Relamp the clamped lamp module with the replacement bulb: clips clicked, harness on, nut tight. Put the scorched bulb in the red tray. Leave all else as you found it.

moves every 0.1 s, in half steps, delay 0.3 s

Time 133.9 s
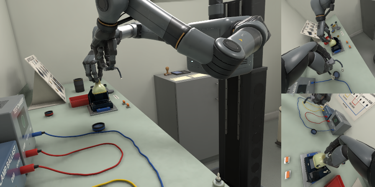C515 R449542490500600500457500410012t516530624i525560626m506559625r486543556e498493592 L473523440501600500557499418014t516469623i525438625m506438625r486457556e557521399

R493454506500520500500e507480503
R475456525500530500500e512476507
R456468545500538500500e514488514
R439484562500540500500e514496518
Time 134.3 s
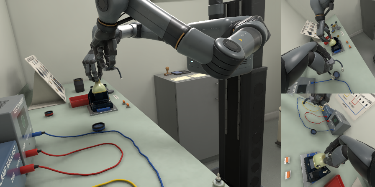C515 R449539490500600500453500412012t516530624i525560626m506559625r486543556e499491592 L473523440501600500557499418014t516469623i525438625m506438625r486457556e557522399

R429498571500540500500
R426506574500542500500
R428510575500542500500
R432518570500540500500
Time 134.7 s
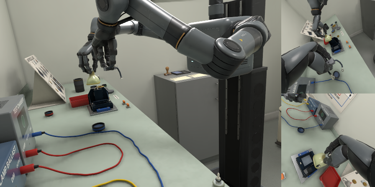C515 R440533498500600500433500426012t516530624i525560626m506559625r486543556e501489595 L473523440501600500557499418014t516469623i525438625m506438625r486457556e557521399

R435532567501542503500
R444552555501542503500
R458568541502540501500
R477566521500532500500e490516492
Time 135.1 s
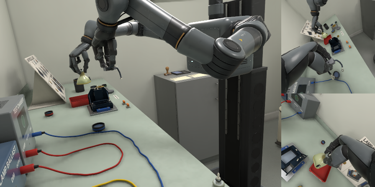C515 R423536516501600499411500454012t516530624i525560626m506559625r486543556e502491597 L473523440501600500557499418014t516469623i525438625m506438625r486457556e557521399

R495554502499522502500e492512493
R503532497501512503500
hold
hold
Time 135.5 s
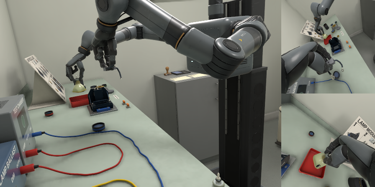C515 R415550524501600500402501480012t516530624i525560626m506559625r486543556e500495596 L473523440501600500557499418014t516469623i525438625m506438625r486457556e557522399

hold
R500516500
R500532500
R500536500
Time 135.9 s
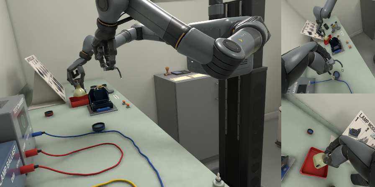C515 R415553524500600500401500483012t516530624i525560626m506559625r486543556e500496596 L473523440501600500557499418014t516469623i525438625m506438625r486457556e557522399

R501532498
R503528499
R502520501
R502512501
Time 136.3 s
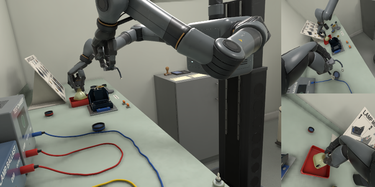C515 R415559524500600500401500483012t516530624i525560626m506559625r486543556e499498595 L473523440501600500557499418014t516469623i525438625m506438625r486457556e557522399

Rt503517495i499488496m500492497
Rt501506499i500496499m500497499
Rt500499500i500501500m500501500
Rt500499500i500501500m500502500
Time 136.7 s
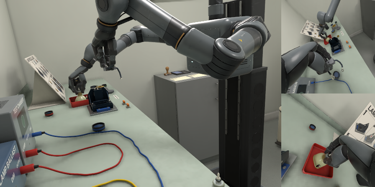C515 R415563524500600500401500483012t516530624i525559626m506559624r486543556e499499595 L473523440501600500557499418014t516469623i525438625m506438625r486457556e557522399

Rt500499500i500502500m500503500
Rt500498500i500502500m500503500
Rt500495499i501507499m500506499r500499502
Rt500489500i501513499m500510500r500498505
Rt500489500i501514499m500513500r500497506
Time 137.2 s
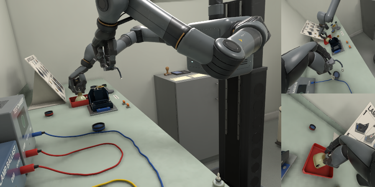C515 R415563524500600500401500483017t516528624i525562626m506562625r486543556e499499595 L473523440501600500557499418014t516469623i525438625m506438625r486457556e557522399

Rt500494500i501509499r500498507
Rm500505500r500499505
Rr500500504
hold
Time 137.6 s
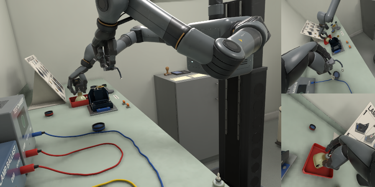C515 R415563524500600500401500483040t516518624i526575625m506573625r487541561e499499595 L473523440501600500557499418014t516469623i525438625m506438625r486457556e557522399

hold
Lt503482494i499512496
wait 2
R500472500 L521498480500496500500
R500442500t500501500i500499500m500499500 L545498457502490501500
R504426495500498500500t501505499m500498499 L565498439502486501500
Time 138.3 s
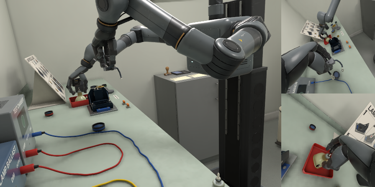C515 R415563524500600500401500483042t516517624i526576624m506576625r487540566e499499595 L473523440501600500557499418014t517469623i525438625m506438625r486457556e557522399

R510426487500492500500t500501500m500499500 L575500431500486500500
R516438476500474500500e504478500 L576500427500486500500
R521450468501456498500e506476500 L574500426500484500500
R530454458501442498500t500499500 L573500430501484498500
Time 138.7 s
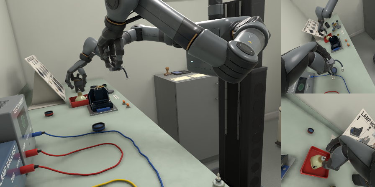C515 R416551523500600500402500481039t517520623i526576624m506575624r487540566e500495596 L483523430501600501563500423014t517469623i525438625m506438625r486457556e570525391

R538452446500430500500 L572500432501486498500e582496477
R545456434500424500500 L565500438501486498500e576496483
R550466427498422499500 L551498451501490498500
R552482424498420499500 L528500472501494498500
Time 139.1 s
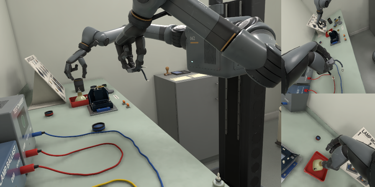C515 R421540515500600500415500448040t517518623i526576624m506575624r487540566e501491596 L499523414500600501572500431014t517469623i525438625m506438625r486457556e589527384

R550492421500422500500
R551498421501424498500 L498500499
R552498424501424498500
R549496429500432500500e469512436
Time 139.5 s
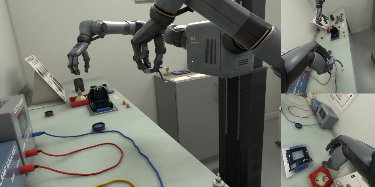C515 R432533499499600500459500409040t517518623i526576624m506575624r487540566e496492588 L509523405500600501576501435014t517469623i525438625m506438625r486457556e597527383

R541496439500442500500e477506439
R530498456500456500500
R520500471500470500500
R510500487501484498500
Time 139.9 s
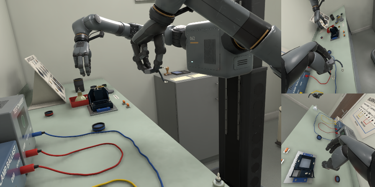C515 R442533483500600500511500401040t517518623i526576624m506575624r487540566e489495575 L508523405501600501576500435014t517469623i525438625m506438625r486457556e597527383

hold
hold
hold
R500500500 B501500503
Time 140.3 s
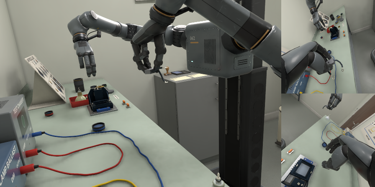C515 R446533477500600501531500405040t517518623i526576624m506575624r487540566e487496569 L508523405501600501576500435014t517469623i525438625m506438625r486457556e597527383

B502500509
B504500520
R502500496 B506500530
L502500496 B508500540
B510501548
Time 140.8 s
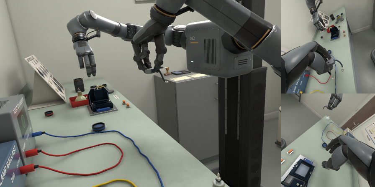C515 R446532475500600500532500405040t517518623i526576624m506575624r487540566e485496566 L509523404501600501577500437014t517469623i525438625m506438625r486457556e599527382

B512501555
R501500498 L501500498 B513501561
B514501567
R501500498 L503500499 B515501573
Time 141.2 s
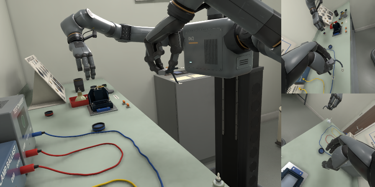C515 R449532453500600500544500410040t517518623i526576624m506575624r487540566e475496547 L521523391501600501585500447014t517469623i525438625m506438625r486457556e614527381

B516501575
B517501578
B517501580
B517501580
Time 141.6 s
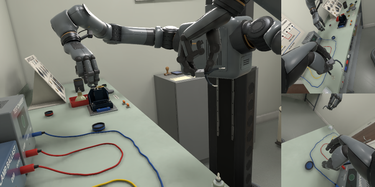C515 R459533419500600501562500421040t517518623i526576624m506575624r487540566e465496515 L543523374500600501594500466014t517469623i525438625m506438625r486457556e637527384

B517501579
B516501575
B515501572
B514501566
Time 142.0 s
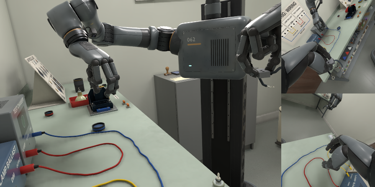C515 R479533383500600501579500439040t517518623i526576624m506575624r487540566e462496478 L572523360500600501599500490014t517469623i525438625m506438625r486457556e660527393

B513501560
B511501552
B510501545
R499498503 B508501536
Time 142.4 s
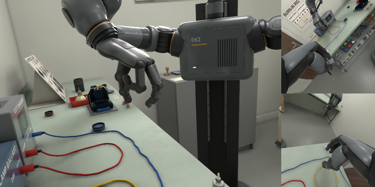C515 R504533357500600501590501457040t517518623i526576624m506575624r487540566e466496447 L599523354500600501599500511014t517469623i525438625m506438625r486457556e678527404

L496498501 B506501526
R497498503 B503501516
R495500503 L496498501 B501500507
hold
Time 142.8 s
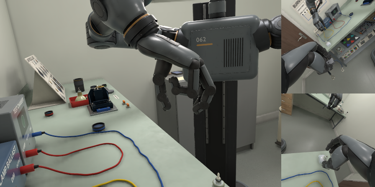C515 R521533344500600501595501469040t517518623i526576624m506575624r487540566e471496431 L616523353499600501597500524014t517469623i525438625m506438625r486457556e687527412

hold
hold
hold
R509520477
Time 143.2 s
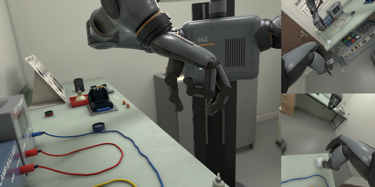C515 R524532343500600501596500470040t517518623i526576624m506575624r487540566e472496429 L618523353500600501597500526014t517469623i525438625m506438625r486457556e687527413

R516540453500498500500
R524562437
R526572434498498500500
R518574455
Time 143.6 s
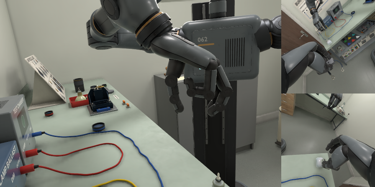C515 R525535340500600501596500471040t517518623i526576624m506575624r487540566e475498425 L618523354500600501597500526014t517469623i525438625m506438625r486457556e687527413

R508564480e518526488
R501538496e504510499
hold
hold
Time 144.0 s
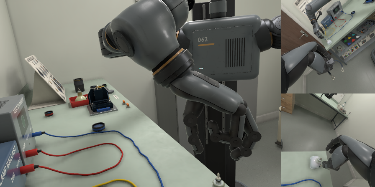C515 R529549329500600501596501472040t517518623i526576624m506575624r487540566e484504417 L618523353500600501597500526014t517469623i525438625m506438625r486457556e687527413

hold
hold
hold
hold
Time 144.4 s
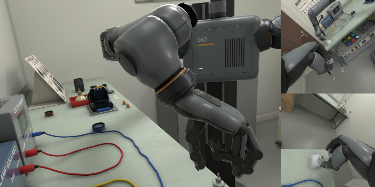C515 R529554328500600500596500472040t517518623i526576624m506575624r487540566e484505417 L618523353500600501597500526014t517469623i525438625m506438625r486457556e687527413

hold
R501516504
R502530508500500498500
R499536506
R499534502
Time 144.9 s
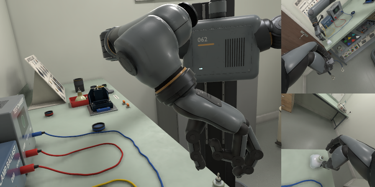C515 R529555328500600500596500472040t517518623i526576624m506575624r487540566e484506417 L618523353500600501597500526014t517469623i525438625m506438625r486457556e687527413

R500532502
R500526502
R500516502
hold
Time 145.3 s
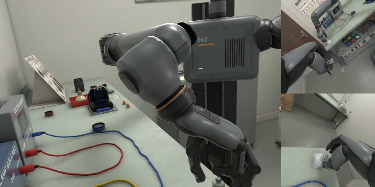C515 R529562329501600500596499472040t517518623i526576624m506575624r487540566e483510418 L618523353500600501597500526014t517469623i525438625m506438625r486457556e687527413

hold
Rt500502500i500498500m500497500
Rt500505500i500496500m500495500
Rm500495500
Rt500504500i500496500m500495500
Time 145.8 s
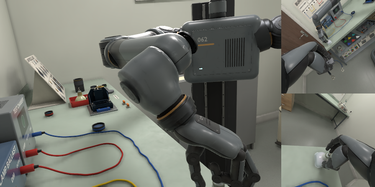C515 R529564329501600500596499472040t517518623i526575624m506575624r487540566e483511418 L618523353500600501597500526014t517469623i525438625m506438625r486457556e687527413

Rt500504500i500496500m500495500
Rm500495500 Lt502483494i499513495
Rt500504500i500496500m500495500
Rt500504500i500496500m500495500
